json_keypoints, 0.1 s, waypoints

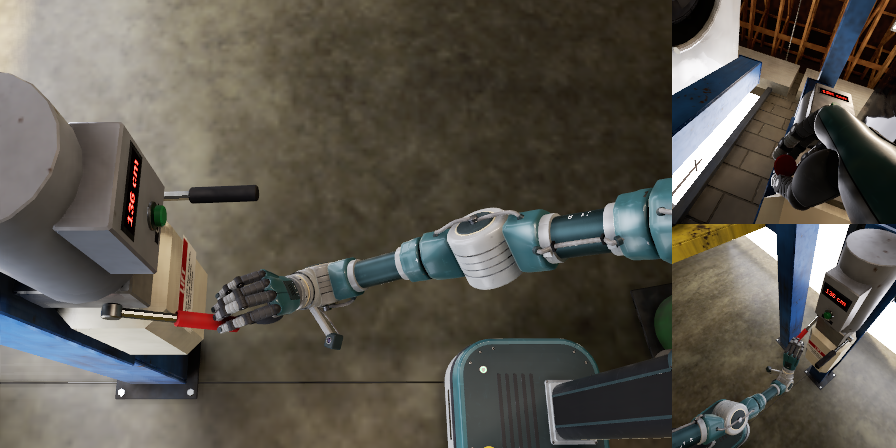R 701 -92 1057, 89 42 19, -20 -1 98, 17, tips 11 32 123, 21 60 126, 2 68 125, -12 55 121, -28 56 109. Camera 535 81 2050, 0 -32 -95, -100 0 0
{"arm": {"points": [594.9, -143.0, 1034.2, 705.0, -91.9, 1038.6, 697.3, -92.3, 1075.1], "thumb": [10.8, 31.6, 123.4], "index": [20.6, 59.6, 125.6], "middle": [2.0, 68.2, 124.8], "ring": [-12.2, 54.7, 121.5], "little": [-28.1, 56.0, 109.3]}}

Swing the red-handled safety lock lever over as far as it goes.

{"arm": {"points": [601.9, -143.7, 1030.9, 710.9, -92.4, 1037.2, 707.0, -92.5, 1060.5], "thumb": [11.8, 35.6, 122.4], "index": [20.6, 56.6, 124.6], "middle": [2.1, 66.3, 124.8], "ring": [-12.2, 55.3, 121.5], "little": [-27.9, 56.9, 109.3]}}
